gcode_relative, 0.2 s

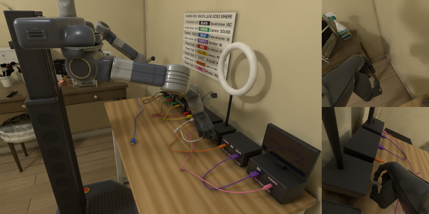R 589 -210 29, 26 5 -96, -6 -100 -6, 0, tips 17 35 106, 22 56 107, 6 45 63, -10 43 56, -22 42 51. L 457 543 102, 32 3 -95, 9 -100 0, 9, tips 17 -30 107, 17 -65 108, 7 -43 74, -10 -40 66, -21 -39 60. Base. Camera 131 -900 567, 27 87 -43, 96 -29 0

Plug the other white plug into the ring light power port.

T1 G91 G1 X1.2 Y0.6 Z-0.2 A-0.2 B-0.2 C-0.1 S0.0
T2 G91 G1 X0.0 Y0.0 Z0.0 A0.0 B0.0 C0.0 S9.5
